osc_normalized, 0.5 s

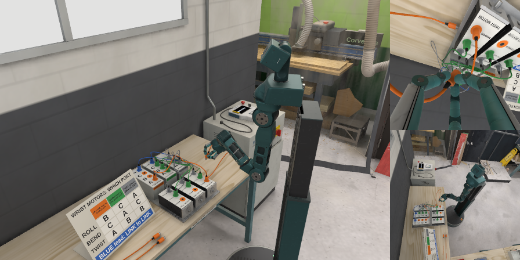R 391 -161 249, 60 -18 -78, 48 86 17, 12, tips 0 -19 153, 7 4 148, -15 8 152. Base. Camera 86 1326 1252, 22 -85 -48, -97 -24 -2

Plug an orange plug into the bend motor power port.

[0.106, 0.329, -0.017, -0.250, 0.032, 0.303, 0.99, 0.000, 0.000, 0.000, 0.000, 0.000, 0.000, 0.000, 0.000, 0.000, 0.000, 0.000, 0.000]
